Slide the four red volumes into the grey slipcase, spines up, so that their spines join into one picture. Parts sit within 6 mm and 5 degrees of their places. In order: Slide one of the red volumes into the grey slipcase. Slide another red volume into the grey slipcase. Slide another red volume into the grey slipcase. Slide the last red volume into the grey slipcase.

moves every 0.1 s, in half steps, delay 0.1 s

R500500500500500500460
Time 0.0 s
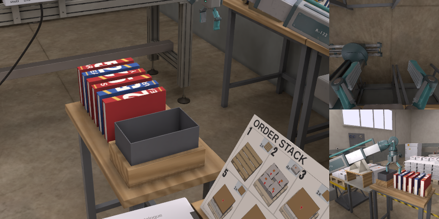C530 R547656698500600500455500590096e568608688

R489502493500500500460
R472506486500500500460
R444510473
R419516459500500500460
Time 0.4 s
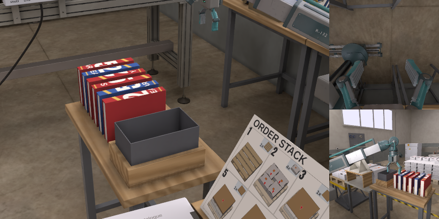C530 R545657697500600500455500590082e567608687

R397520448
R380522440
R371524434
R365526433
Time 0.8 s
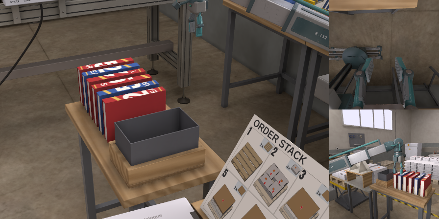C530 R529660690500600500455500590048e554610681

R366526431
R364526431
R366526431
R366526431
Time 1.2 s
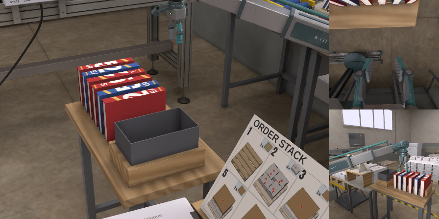C530 R509664679500600500456500590048e534613673

R365526433
R364526431
R364526431
R364526431
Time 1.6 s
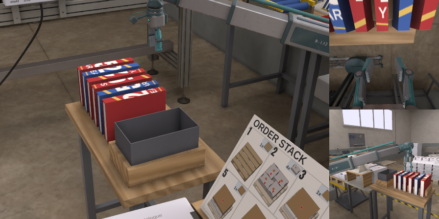C530 R488668668500600500455500590048e514616664

R366526431
R365526433
R373530437500502502500
R385536444
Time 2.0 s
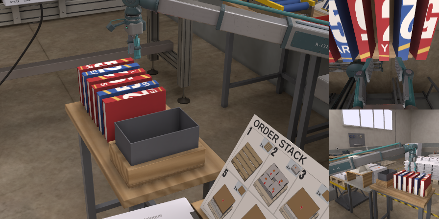C530 R467672658500600500455500590048e494619655

R413542456
R445546471
R471540485
hold
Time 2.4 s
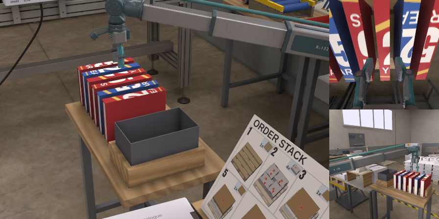C530 R454678651500600500456500590048e479624649

R497512497
hold
hold
hold
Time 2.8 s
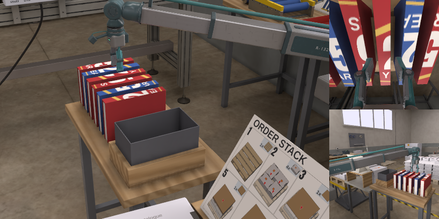C530 R453681651500600500456500590048e478627648

R498502500
R496512499
R495526497
R495540497
R495546497
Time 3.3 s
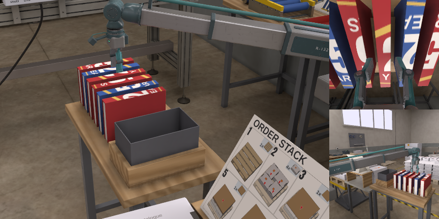C530 R452683650500600500456500590048e477630648

R498546498
R498538500
R500526500
hold
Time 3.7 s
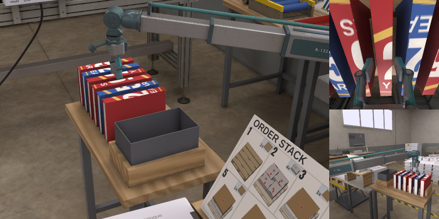C530 R452689650500600500456500590048e477634648

hold
R500502500500500500460
R500502500500500500460
R500502500500500500460
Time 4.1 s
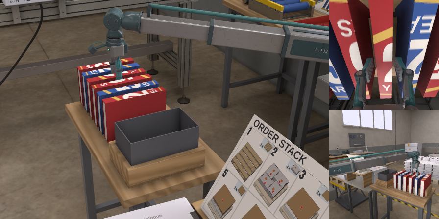C530 R452691650500600500456500590048e477636648

hold
R500500500500500500462
hold
hold
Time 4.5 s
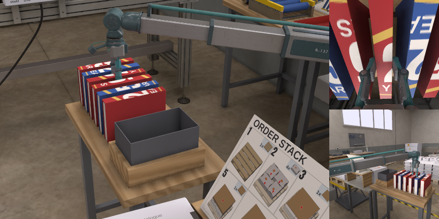C530 R452691650500600500456500590034e477636648

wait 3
R500480500
R500456500
R500418500
R502384500500500500500
R502354500
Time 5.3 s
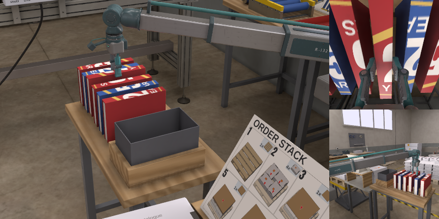C530 R452685650500600500456500590034e477633648

R502342500
R500336500
R502336498500502500500
R507340489500512500500
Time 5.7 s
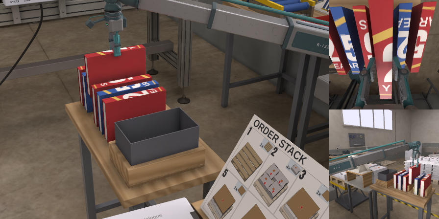C530 R452662650500600500456500590034e476613648

R514348474500530500500
R530376449500562500500
R544410424500592498500
R553448407501612496500
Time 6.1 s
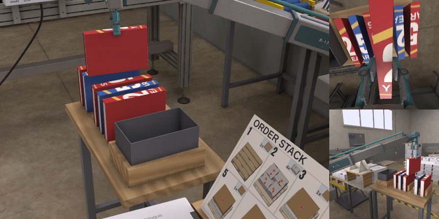C530 R454641646500600500475500597034e477593645

R558472398499622496500
R558486396499626496500
R558492396499628496500
R558494394497630495500
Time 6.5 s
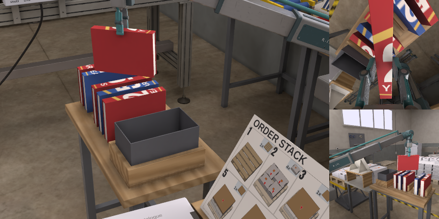C530 R463637630502600499538500592034e484588632

R558494394497630497500
R560494395497630497500
R560494395496630499500
R558494396496630499500
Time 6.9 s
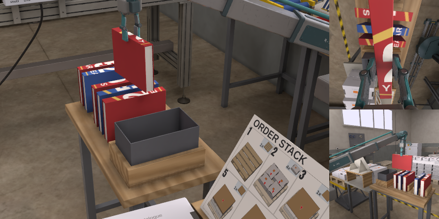C530 R472637614502600496589500546034e493588619

R558494396496630499500
R558494396494630501500
R558494394494628501500
R558494394495628503500
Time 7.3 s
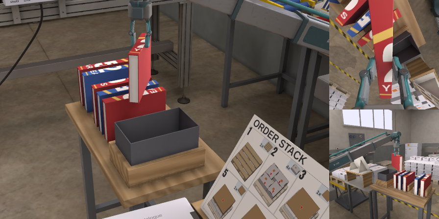C530 R480637598498600493597500478034e504589606

R558496398495626503500
R551508409495614503500
R544522424496596501500
R530536449498566502500
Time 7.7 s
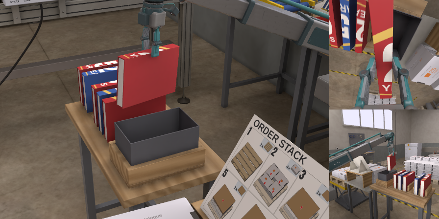C530 R489638583492600494564500423034e515590592

R519540469498538500500
R509530488500518502500
hold
hold
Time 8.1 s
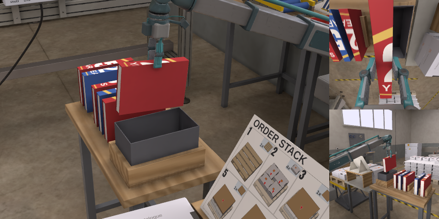C530 R492645578491600496544500410034e520597586

R502494500500500500500
hold
hold
R500510500
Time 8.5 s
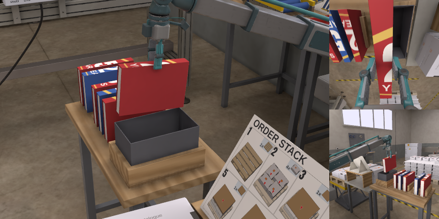C530 R492645578491600496544500410034e520597586

R500526502
R500540502500500498500
R500546502501500496500
R494548501504500493500
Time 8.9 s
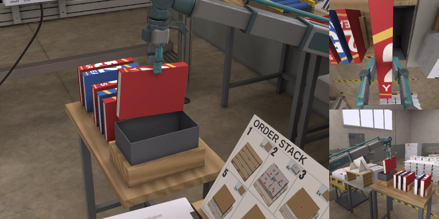C530 R491650578492600496544500410034e520600586

R488552497504500491500
R482564496507500489500
R480578496507500489500
R486594497
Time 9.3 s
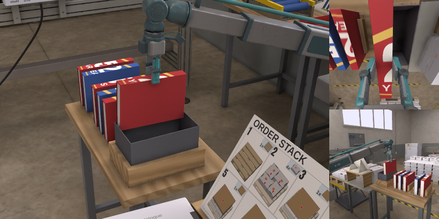C530 R489660577497600498544500410034e516608585

R492606498503500495500
R498608500
R500606502
R500588502
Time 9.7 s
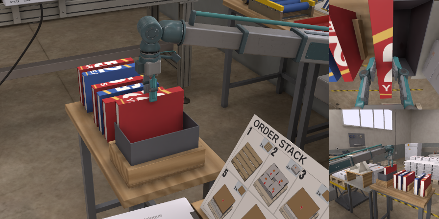C530 R488677577500600500544500410034e512622583

R502574502500500500514
R502550502
R502530500
R502514500
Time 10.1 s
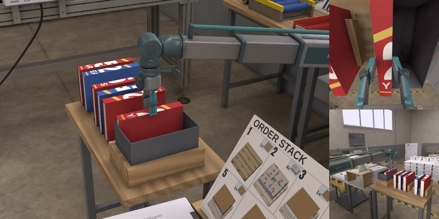C530 R488688577500600500544500410039e512634583

hold
hold
hold
hold
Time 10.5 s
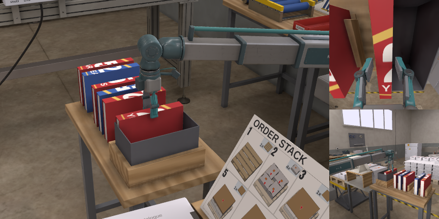C530 R488690577500600500544500410048e512636583

hold
hold
R500500500
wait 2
R500482500
R498462502
R493436515
R484424533
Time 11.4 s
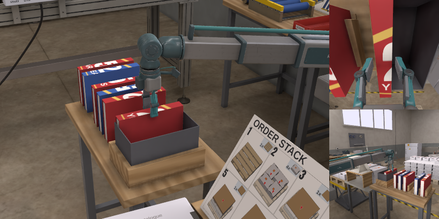C530 R488688577500600500544500410048e512634583

R469436565
R454458594
R443482616
R440496624
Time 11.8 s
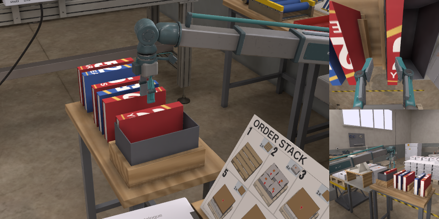C530 R484678585500600500544500410048e508625590

R443508616
R451520602
R465532572
R480538543
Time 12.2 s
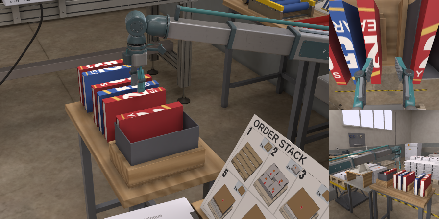C530 R475678603500600500544500410048e500625606

R492530519
hold
R500506502
hold
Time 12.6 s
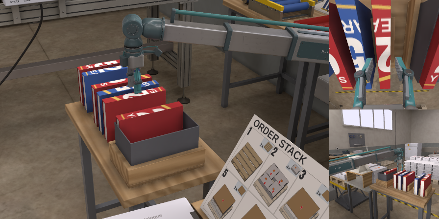C530 R473683608500600500544500410048e497630610

hold
R500516500
R500530500
R500540500
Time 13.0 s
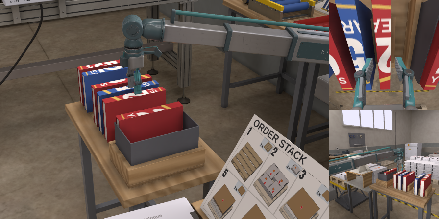C530 R473684608500600500544500410048e497630610

R500542500
R500530500
hold
hold
